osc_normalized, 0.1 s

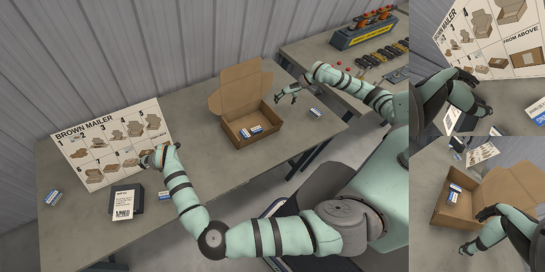R 494 -219 133, -1 4 -100, 71 70 2, 67, tips 13 -1 105, 17 79 105, 4 79 106. L 625 471 133, 0 -1 -100, -86 -51 0, 55, tips 12 -5 105, 18 -73 105, 3 -73 105. Base. Camera 206 541 896, 43 -36 -83, -66 -75 -2

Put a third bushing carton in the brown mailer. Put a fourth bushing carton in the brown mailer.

[-0.006, -0.050, 0.005, -0.028, -0.020, -0.037, -0.66, 0.000, 0.000, 0.000, 0.000, 0.000, 0.000, 0.000, 0.000, 0.000, 0.023, 0.078, 0.006, -0.002, -0.002, 0.133, -0.36, 0.000, 0.000, 0.000, 0.000, 0.000, 0.000, 0.000, 0.000, 0.000, 0.000, 0.000, 0.000]
